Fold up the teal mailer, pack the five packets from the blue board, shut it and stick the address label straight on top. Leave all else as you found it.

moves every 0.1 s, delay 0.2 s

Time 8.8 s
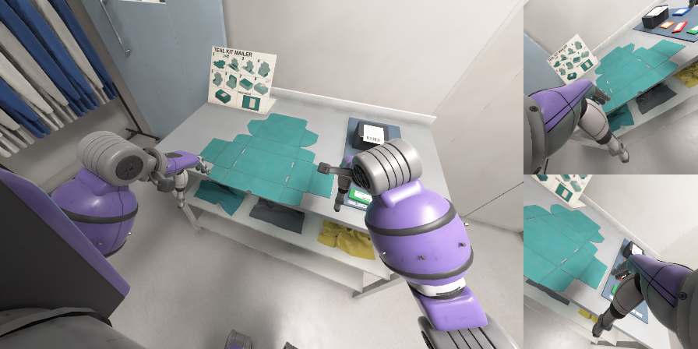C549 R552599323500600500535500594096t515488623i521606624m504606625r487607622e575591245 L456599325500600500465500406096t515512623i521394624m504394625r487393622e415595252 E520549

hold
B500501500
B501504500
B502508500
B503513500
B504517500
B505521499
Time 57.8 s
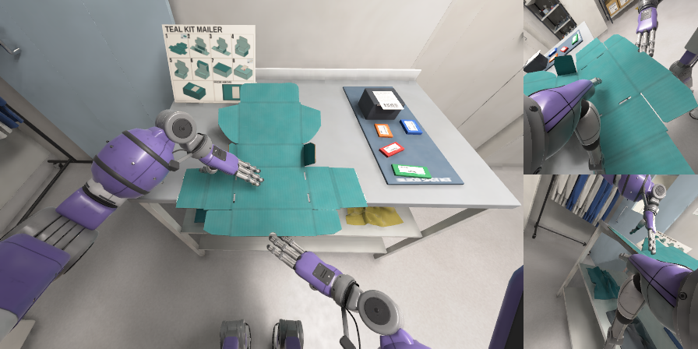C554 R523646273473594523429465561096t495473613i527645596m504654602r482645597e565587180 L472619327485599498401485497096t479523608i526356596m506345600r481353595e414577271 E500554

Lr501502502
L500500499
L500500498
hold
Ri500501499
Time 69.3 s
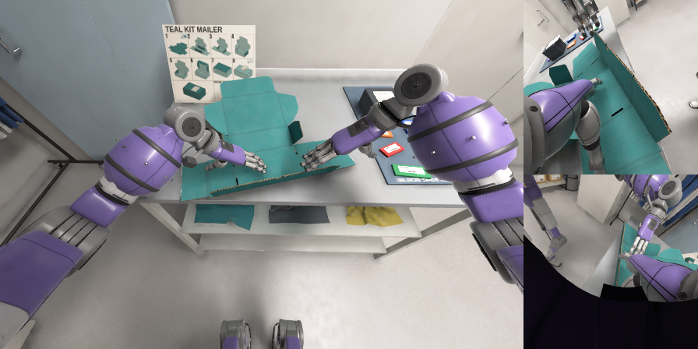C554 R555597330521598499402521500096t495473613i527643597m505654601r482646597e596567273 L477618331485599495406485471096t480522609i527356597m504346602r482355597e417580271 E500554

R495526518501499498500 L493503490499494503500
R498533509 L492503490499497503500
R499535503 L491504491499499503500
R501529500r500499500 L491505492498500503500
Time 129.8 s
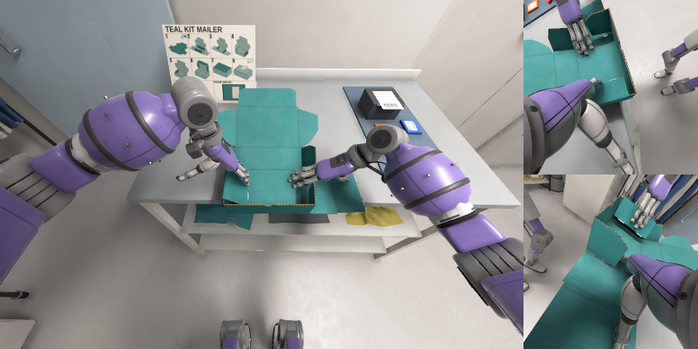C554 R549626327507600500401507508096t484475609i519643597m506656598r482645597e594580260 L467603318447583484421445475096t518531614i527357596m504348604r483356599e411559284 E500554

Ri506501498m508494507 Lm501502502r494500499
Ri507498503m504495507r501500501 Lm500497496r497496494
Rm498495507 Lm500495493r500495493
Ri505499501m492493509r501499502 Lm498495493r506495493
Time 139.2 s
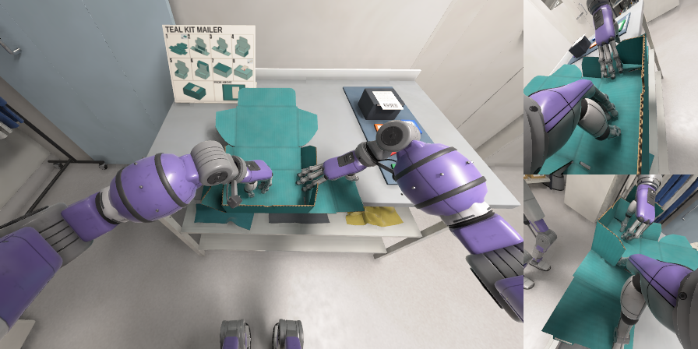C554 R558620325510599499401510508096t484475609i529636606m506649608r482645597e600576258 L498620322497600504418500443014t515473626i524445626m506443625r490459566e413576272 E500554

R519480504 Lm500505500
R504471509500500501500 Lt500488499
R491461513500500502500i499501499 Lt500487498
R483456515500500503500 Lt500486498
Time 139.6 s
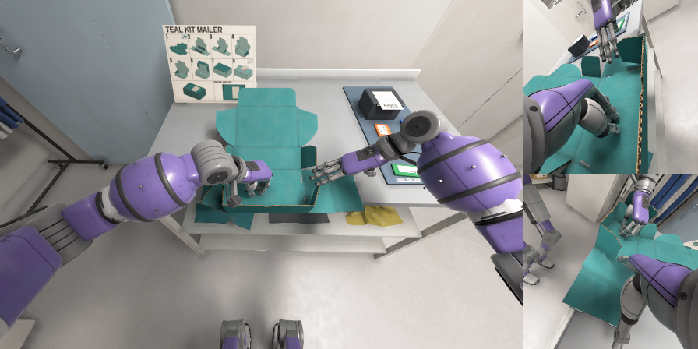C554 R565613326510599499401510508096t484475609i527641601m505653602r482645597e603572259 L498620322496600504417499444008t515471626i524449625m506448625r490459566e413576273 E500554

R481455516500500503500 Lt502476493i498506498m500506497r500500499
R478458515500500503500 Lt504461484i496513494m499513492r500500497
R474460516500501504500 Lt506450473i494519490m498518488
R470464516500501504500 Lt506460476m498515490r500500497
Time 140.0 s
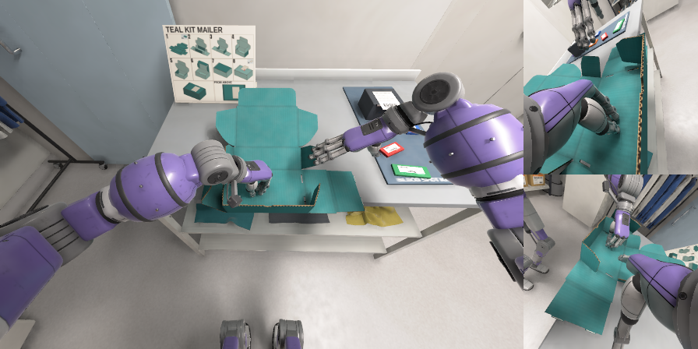C554 R558595332506600500401506508096t484475609i526641600m505653602r482645597e600568269 L497620322496600504417499444000t515464625i523452624m506453624r490459566e413576273 E500554

R469467515500501504500 Lt506463478i495516492m499514491r500500497
R480480509
R492492504 Lr500500497
Lr500500497
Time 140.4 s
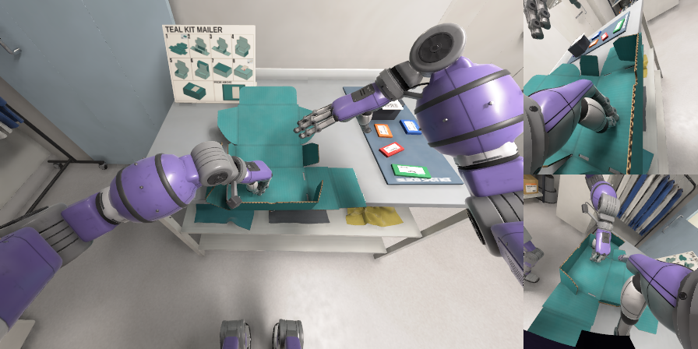C554 R546580337501600500400501509096t484475609i526641600m505653602r482645597e593564279 L498621322497600504417500444000t515456623i523453624m506455622r490459562e413576272 E500554

R500501501500500501500
Rt514505508i499490509m499483514r503483515 Lr500499497
Rt529512514i496468523m499458523r505463524
Rt526512512i496471520m499462519
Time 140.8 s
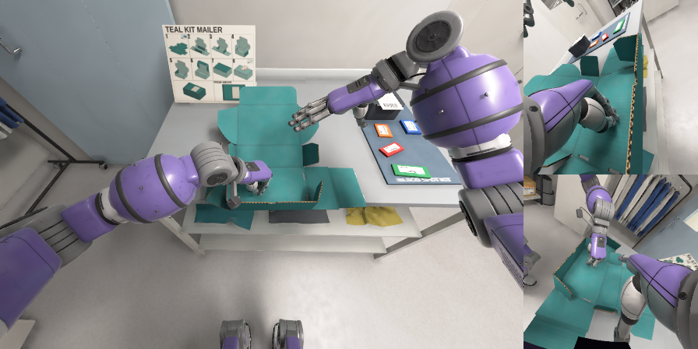C554 R545579338500600500400500509096t487476611i525639603m504650605r483642601e593564279 L498621322497600505417500444000t515456623i523454624m506455622r490459558e413576272 E500554

Rm500474508 Lr499499499
Rt506504502i499490504m500488502r501493502
Rm500494501 Lr500499499
hold
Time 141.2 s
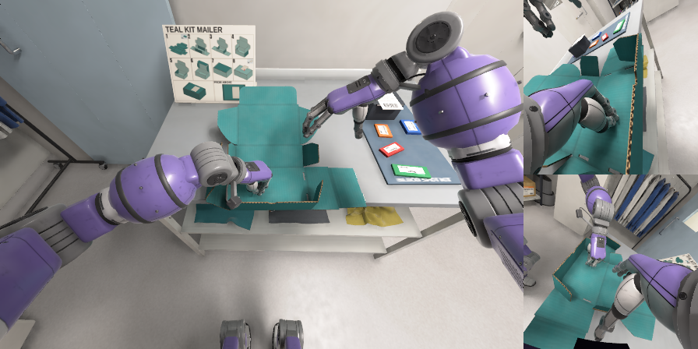C554 R545579338500600500400500509096t513487622i522610622m504611624r487609621e593564279 L498621322497600505417500444000t514456623i523454624m506455622r490458556e413576272 E500554

hold
Ri500499501
hold
Ri499500500
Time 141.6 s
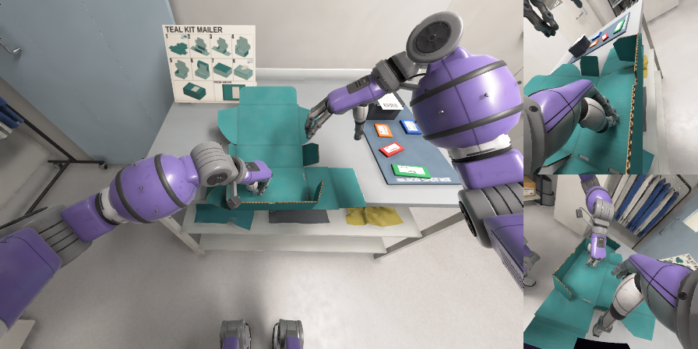C554 R545579338500600500400500509096t515488623i521606624m504607625r488607621e593564279 L498621322497600505417500444000t514456623i523454624m506455622r490457555e413576272 E500554

hold
Ri500501500
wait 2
R511509483500502501500
R521519465500504502500
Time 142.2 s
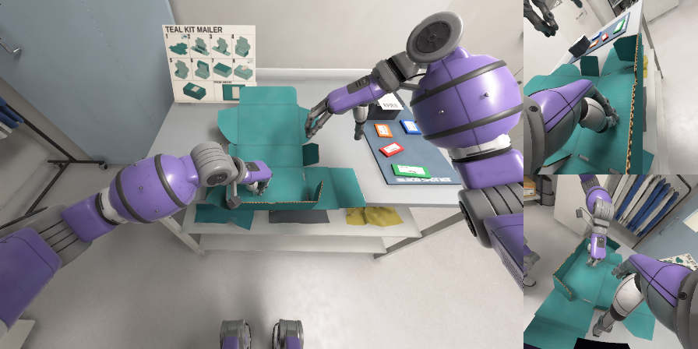C554 R545579338500600500400500509096t515488623i521605624m504607625r488607621e593564279 L498621322497600505417500444000t514456623i523454624m506455622r490457555e413576272 E500554

R526523456500504503500
R525523456500504503500e528512444
R524523456500504503500e526508441
R522524460500504503500
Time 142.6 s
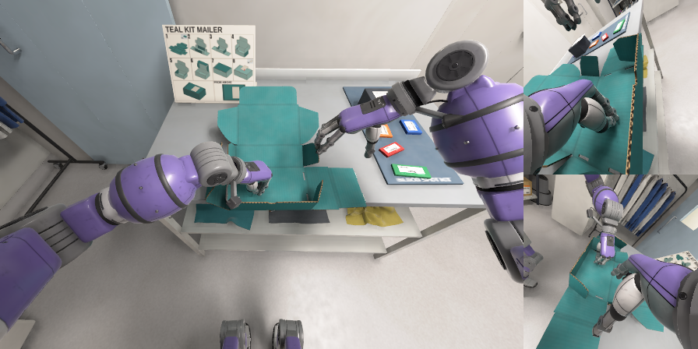C554 R553586323497600501401497514096t515488623i521605625m504607625r488607621e605570258 L498621322497600505417500444000t514456623i523454624m505455622r490457555e413576272 E500554

R517533471499503502500
R509542485
R501544496
R496541502500500500500 L499507500
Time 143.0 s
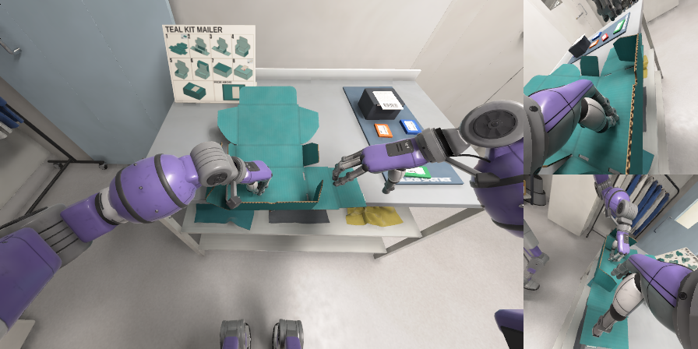C554 R561598308494600502402493519096t515488623i521605625m504607625r488607621e611572239 L498621322497600505417500444000t514456623i523454624m505455622r490457555e413576272 E500554

R491523509
R487507512
R485499514
R484499514
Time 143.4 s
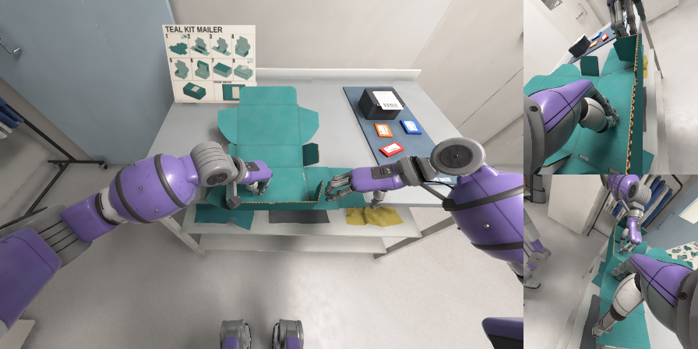C554 R558611310493600502402493520096t515488623i521605625m504606625r488607621e607577240 L498621322497600505417500444000t515456623i523454624m505455622r490457555e413576272 E500554

R484499513
R485499510
R495500501
R506502492
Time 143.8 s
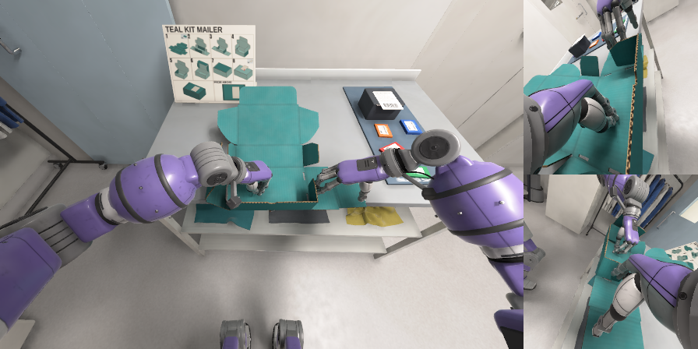C554 R551611315494600502402493520096t515488623i521605625m504606625r488607621e603579246 L498621322497600505417500444000t515456623i523454624m505455622r490457555e413576272 E500554

R514502482500500501500
R515502474
R511501462500498503500e513493460
R504499453501497505500e511492452
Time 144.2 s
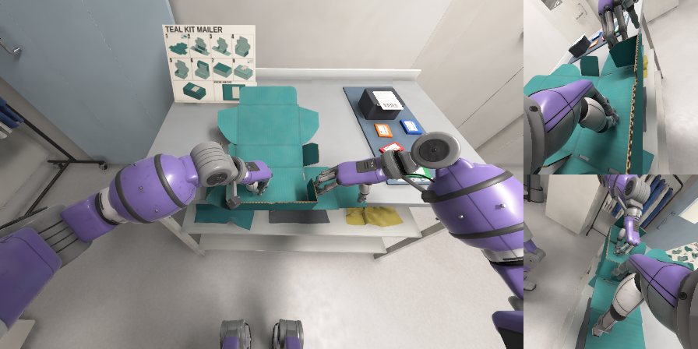C554 R554611310493600502402493520096t515488623i521604625m504606625r488607621e607577238 L498621322497600505417500444000t515456623i523454624m505455622r490457555e413576272 E500554

R491499459500498504500e505496462
R476500472500499503500
R461501487
R450501496
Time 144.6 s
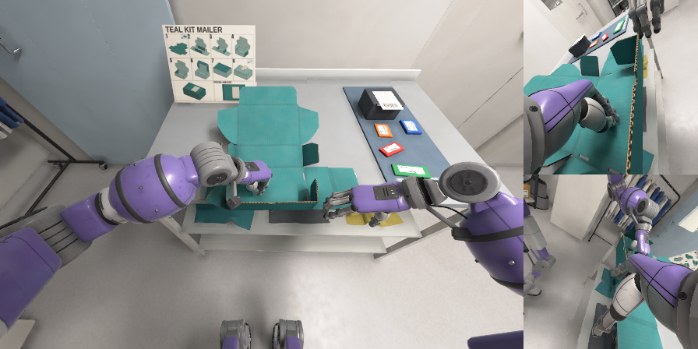C554 R551611292487599503402487517096t515488623i521604625m504606625r488607621e609576223 L498621322497600505417500444000t514456623i523454624m505455622r490457555e413576272 E500554

R445500500
R446500501e472525523
R449500502e468525522
R455500504e469522521
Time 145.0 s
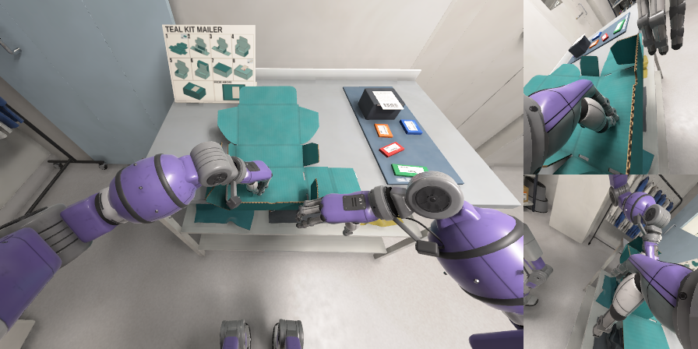C554 R532611290487599503402487517096t515488623i521604625m504606625r488607621e601585230 L498621322497600505417500444000t515456623i523454624m505455622r490457555e413576272 E500554

R473500508
R490500513
R499500515
R501501515
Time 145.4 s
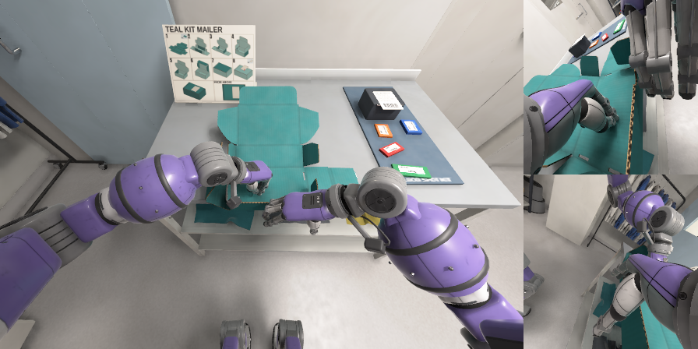C554 R517611293487599503402487517096t515488623i521604625m504606625r488607621e591591238 L498621322497600505417500444000t515456623i523454624m505455622r490457555e413576272 E500554

R501500511
R501500506r499500501
R503499499
R506497494
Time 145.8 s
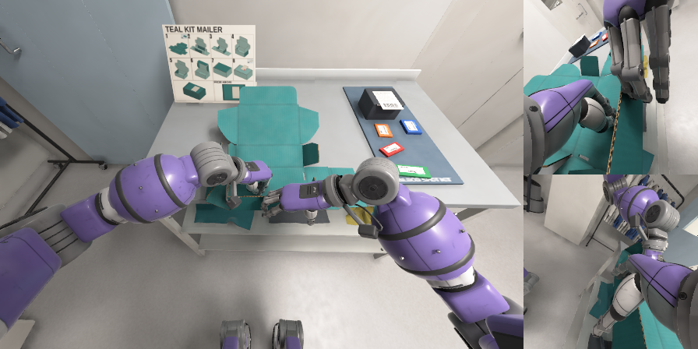C554 R517611297487599503402486516096t515488623i521604625m504606625r488607621e590591241 L498621322497600505417500444000t515456623i523454624m505455622r490457555e413576272 E500554

R508495490r499500500
R510493489
R518485491
R528476495
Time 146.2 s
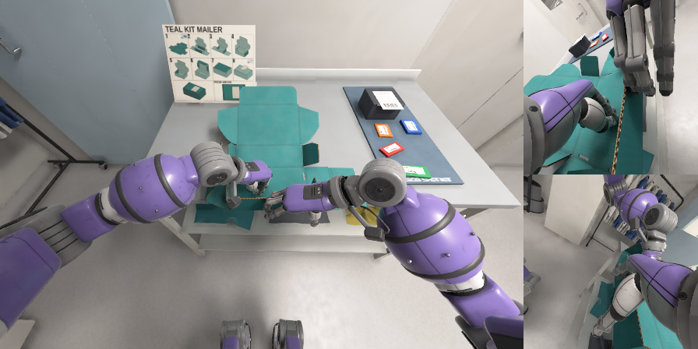C554 R519609294487599503402486517096t515488623i521604625m504606625r487607622e594589238 L498621322497600505417500444000t515456623i523454624m505455622r490457555e413576272 E500554

R535469499499499500500e524480497
R536468501
R523479501
hold
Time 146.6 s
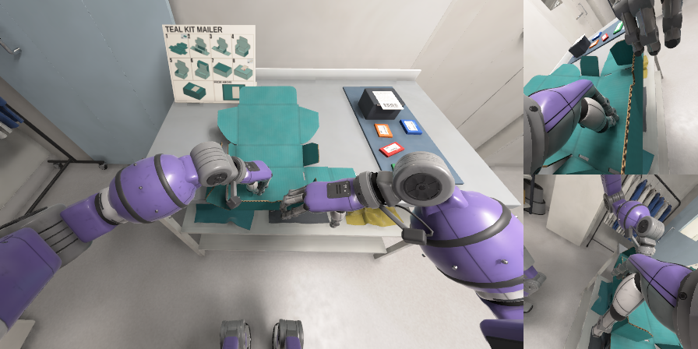C554 R533597292486599503402486516096t515488623i521604625m504606625r487607622e604581236 L498621322497600505417500444000t515456623i523454624m505455622r490457555e413576272 E500554

R501500501
hold
hold
hold
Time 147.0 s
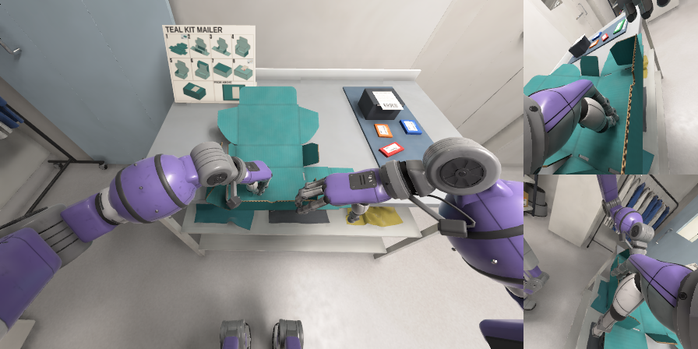C554 R536595292487599502402486516096t515488623i521604625m504606625r487607622e605580236 L498621322497600505417500444000t515456623i523454624m505455622r490457555e413576272 E500554

hold
R500501502
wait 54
R508494520500499498500t500509502i500495501m500496500r501495500
R515488540500497496500t500515502i500490501m500490500r501490500
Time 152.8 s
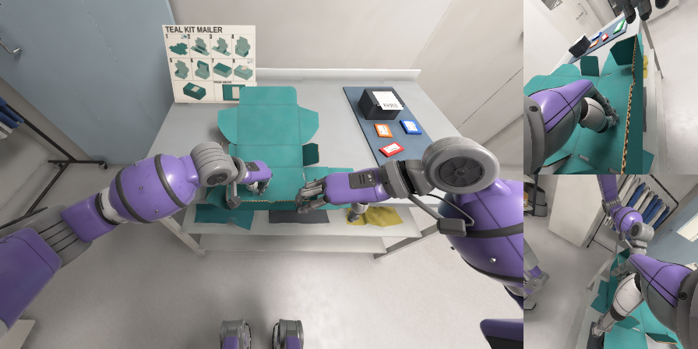C554 R536595293487599502402486516096t515488623i521604625m504606625r487607622e605580236 L498621322497600505417500444000t515456623i523454624m505455622r490457555e413576272 E500554

R518486550499497495500t500516501i500489500m500488500r500489500
R517486549499497495500t500511500m500488500r500489500
R518486548500497494500t500509499i500493499m500488500r500489500 Lt505471485i496512494m499509494r500500501
R517487548500497495500t500505500i500489500m500488500r500489500
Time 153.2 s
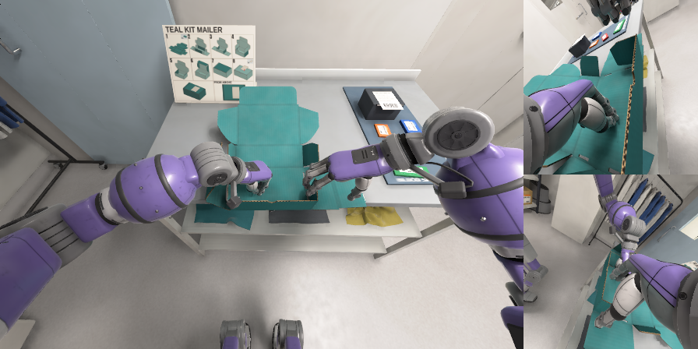C554 R542590308492600501401492512076t515504625i521592626m504596625r488596622e603575255 L498621322497600505417500444000t515456623i523454624m505455622r490457555e413576272 E500554

R513491546501495498500t500506500i500490500m500494500r500490500
R508497543503494502500t500504500i500495500m500495500r500495500 Lt504473486i496511495m499509495r500500501
R502505540505492507500m500499500r500497500 Li496510495
R497511538507491512500t501513499i500494500m500495500 Li496511494
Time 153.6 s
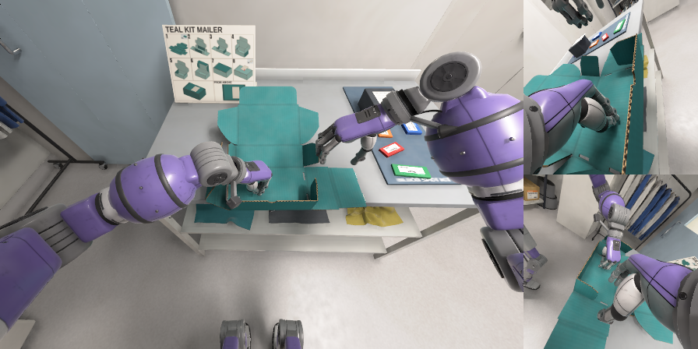C554 R548586328496600501400496506057t515511624i521582625m504584625r488583622e597569270 L498621322497600505417500444000t515456623i524454624m506455622r490457556e413576272 E500554

R494514536507490514500t500501500i500498500m500499500 Li497512494
R494515534507491513500t500509499i500494499m500496499 Lt504472485m499509494
R494516526506494509500t500494500i500502500m500501500 Lt504471484m499510494
R494518517504496506500t500495500m500501500 Lt504472485i494509495
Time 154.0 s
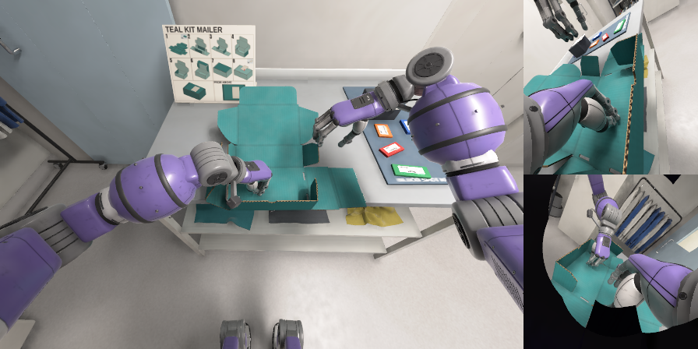C554 R546590344479597507403479491046t515518624i521578625m504580625r488581622e588568279 L498621322497600505417500444000t515455623i525454624m506455623r490457557e413576272 E500554

R494520509m500501500 Lm499509494
R493521505 Lt504471485i496512494m499510494
R493523503 Lt507464478i499518490m499512491
R493522503 Li499519490r500500499
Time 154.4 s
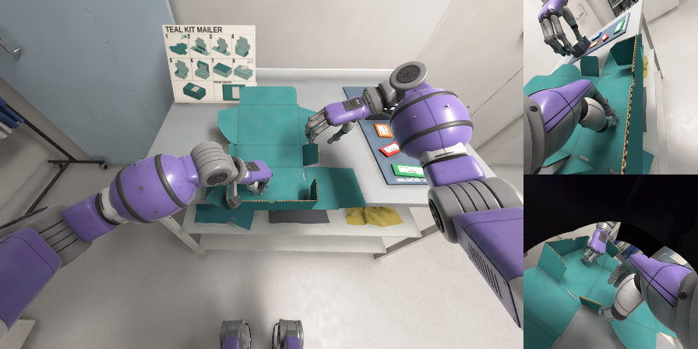C554 R542598351471595510405472485052t515513624i521580625m504580625r488581622e583569282 L498621322497600505417500444000t513457623i519451625m505456622r490457557e413576272 E500554

R494522503 Lt506466480i497517491m499512492
R495520502 Lt507465478i495517491m499513492
R497512501
Lt506467480i495514492m499512492
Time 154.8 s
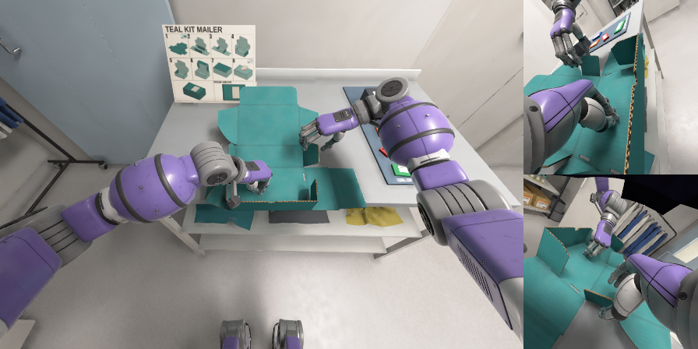C554 R540607351471595510405473485052t515513624i521580625m504580625r488581622e580571282 L498621322497600505417501444000t514455623i523453624m505454622r490457556e413576272 E500554

R500501500 Lt505469482i495513493m499511493
hold
Lt506468481i495513493m499512493
R500500501
Rt500506500i500495500m500495500r500495500
Lt506467480i495514492
Ri500495500r500495500 Lm499513492
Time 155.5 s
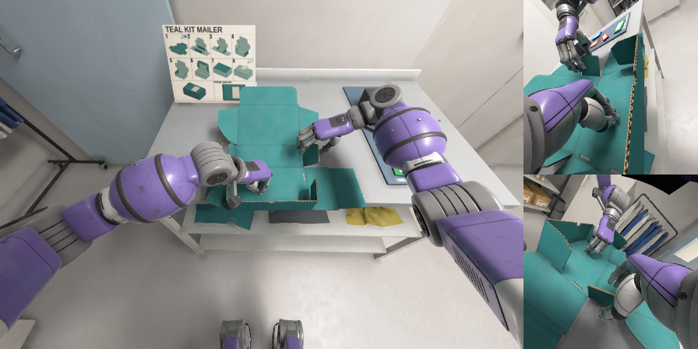C554 R539608352471595510405473485050t515514624i521579625m504579625r488580622e580572282 L498621322497600505417500444000t514455623i523454624m505454622r490457556e413576272 E500554

Rt500504500i500495500m500496500r500495500
Rt500503500i500495500m500496500r500494500
Rt500503500i500495500m500496500r500494500
Rt500503500i500495500m500496500r500494500
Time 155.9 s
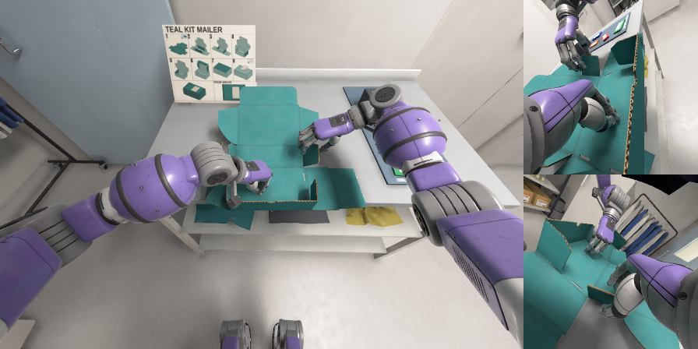C554 R539608352471595510405473485039t515520624i521573625m504574625r488574622e580572282 L498621322497600505417500444000t514455623i523454624m505454622r490457556e413576272 E500554

Rt500503500i500495500m500496500r500494500 Lt506466479
Rt500504500i500495500m500496500r500494500
Rt500504500i500495500m500496500r500494500
Rt500504500i500495500m500496500r500494500
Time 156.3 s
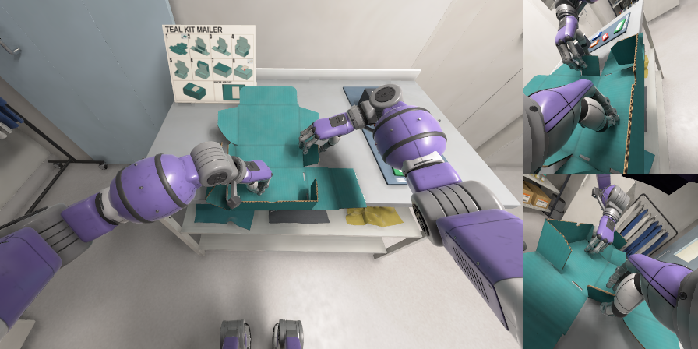C554 R539608352471595510405473485030t515523624i521566626m504569625r488567622e580572282 L498621322497600505417500444000t514455623i523454624m505454622r490457556e413576272 E500554

Rt500504500i500494500m500496500r500494500
Rt500504500i500494500m500496500r500494500
Rt500504500i500494500m500496500r500494500
Rt499504500i500494500m500496500r500494500
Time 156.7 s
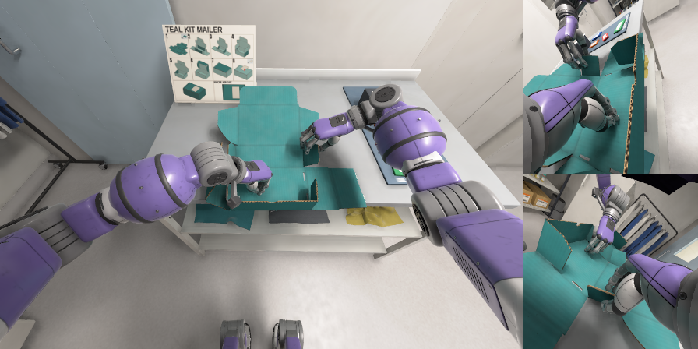C554 R539608352471595510405473485018t516528624i521559626m504563625r488558622e580572282 L498621322497600505417500444000t514455623i523454624m505454622r490457556e413576272 E500554

Rt499504500i500494500m500496500r500495499
Rt500505500i500495499m500496500
Rt500505500m500496500
Rt500505500i500498500m500496500r500499500
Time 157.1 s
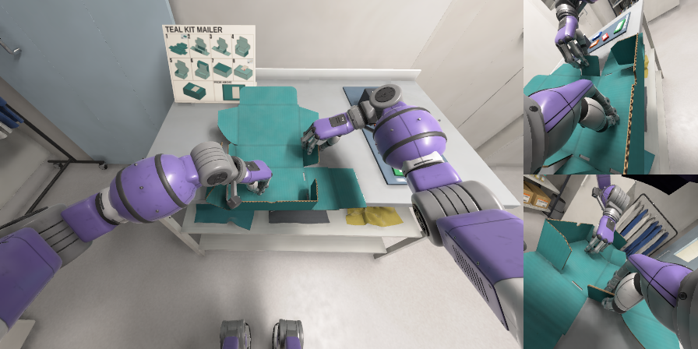C554 R539608352471595510405473485008t515533624i521553626m504559625r488552622e580572282 L498621322497600505417500444000t514455623i523454624m505454622r490457556e413576272 E500554

Rt500500499m500495500
Rt500499500i500501500m500495500r500501500
Rt500503499i500497499m500501500r500499500
Rt501512497i500494498m500500499
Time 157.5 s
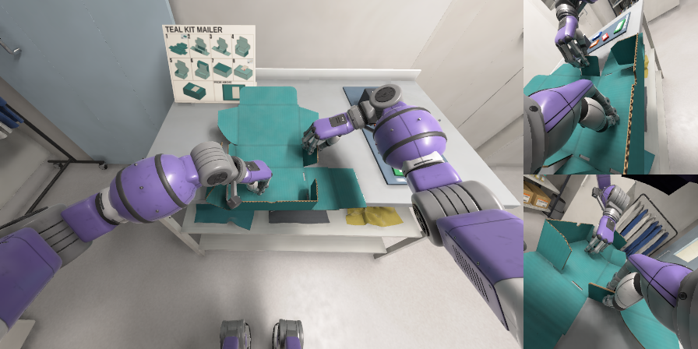C554 R539608352471595510405473485003t515535624i521551626m504554625r488552622e580572282 L498621322497600505417500444000t514455623i523454624m505454622r490457556e413576272 E500554

Rt502520494i499492497m500499498r500498499
Rt502523492i499490496m500496498r500497499
Rt502521492i499488495
Rr501496498
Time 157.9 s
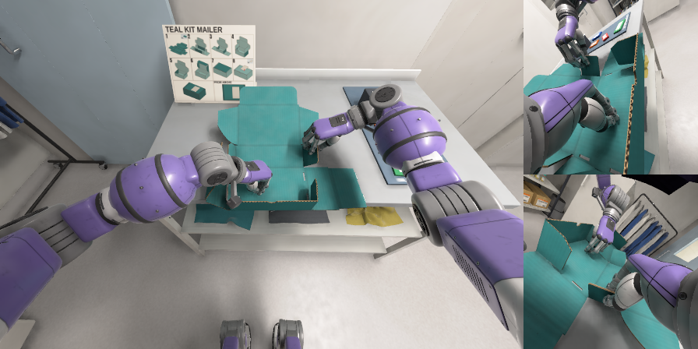C554 R539608352471595510405473485000t515537624i521550626m504553624r487552622e580572282 L498621322497600505417500444000t514455623i523454624m505454622r490457556e413576272 E500554

hold
Ri496487494
hold
R498500498500502496500
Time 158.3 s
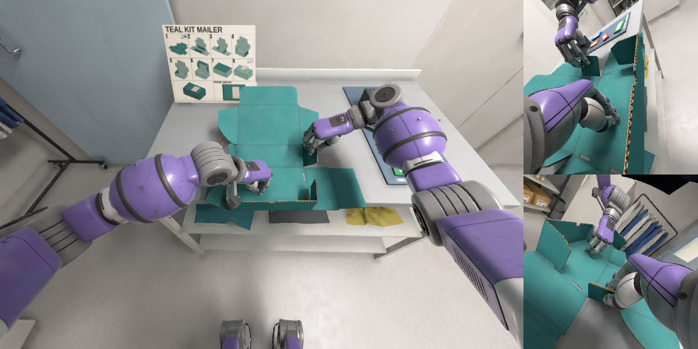C554 R539608352471595510405473485000t516538624i523550626m504552624r488552621e580572282 L498621322497600505417500444000t514455623i523454624m505454622r490457556e413576272 E500554

R494498494501504490500
R492497491501506487500
R491498490501507486500
R491499489502507487500t504520493m501497499r500498499
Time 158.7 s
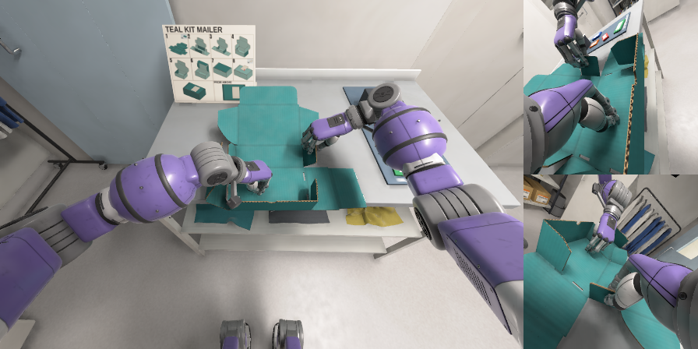C554 R538608349483598513402485490000t513538624i517550625m504552624r488551621e582574279 L498621322497600505417500444000t514455623i523454624m505454622r490457556e413576272 E500554

R492499489503508489500
R493501488503509492500
R493503488504510493500
R493504488505511494500
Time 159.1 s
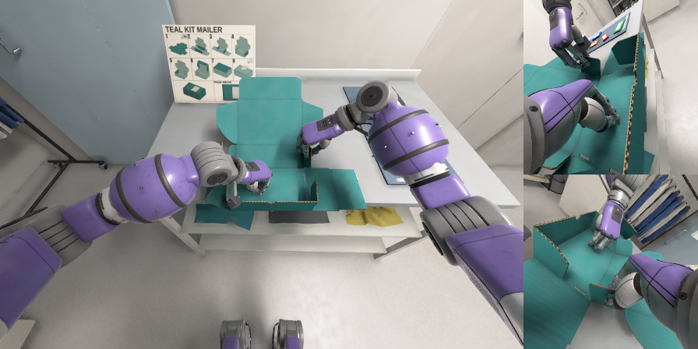C554 R535607346500598517400500500000t513538624i517551625m505552624r487551621e585576274 L498621322497600505417500444000t514455623i523454624m505454622r490457556e413576272 E500554

R493505489505513494500
R493506490504514496500
R492507490503515497500t506519492i502485494
R493508492504516498500
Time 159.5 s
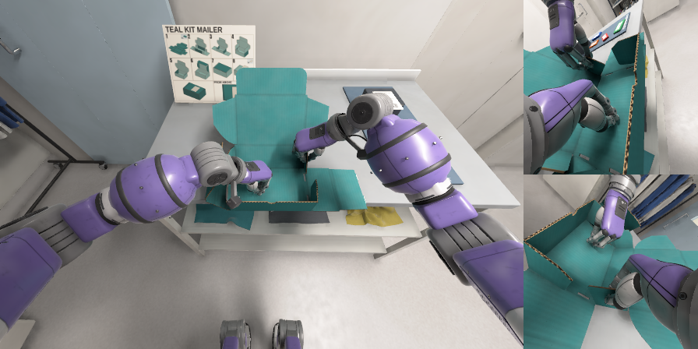C554 R533608341513596524402509517000t513538624i517551625m505552624r487552621e587580268 L498621322497600505417500444000t514455623i523454624m505454622r490457556e413576272 E500554

R493508494506516500500
R494508495507515501500
R494508495508515500500
R495506496506512500500
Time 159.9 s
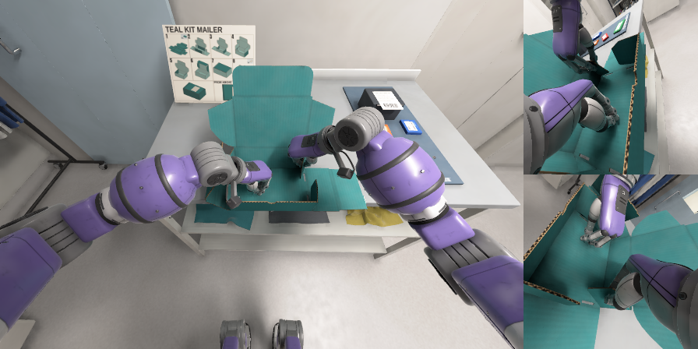C554 R530610338520594528409508540000t513538624i517550625m505552624r487552621e586585262 L498621322497600505417500444000t514455623i523454624m505454622r490457556e413576272 E500554

hold
L499507499
hold
hold
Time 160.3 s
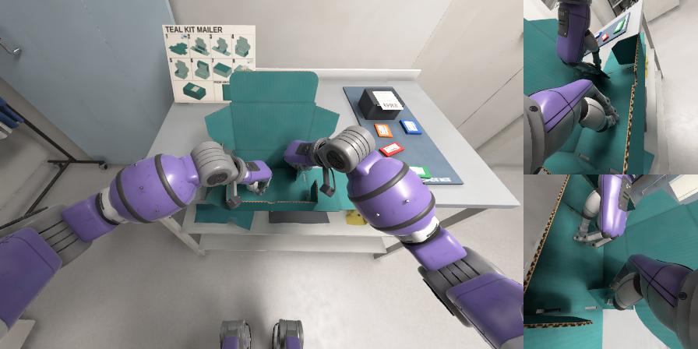C554 R529611337524592532415504552000t514538624i517551625m505552624r487552621e584588258 L498621322497600505417500444000t514455623i523454624m505454622r490457556e413576272 E500554

R500503500t506529487i502479490m500494497
Rt508538480i501473486m500491495r501496498
Rt508538479
R500503500t507539478i498475487m501491495
hold
